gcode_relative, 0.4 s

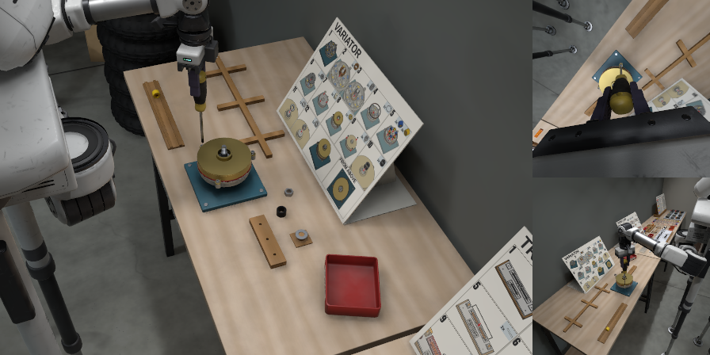R 534 277 1094, 0 0 -100, 54 84 0, 31. Base. Camera 248 -831 1982, 26 64 -72, 93 -36 3

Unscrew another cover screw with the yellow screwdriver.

G91 G1 X2.9 Y0.0 Z-1.1 A0.0 B-0.1 C-50.0 S0.3
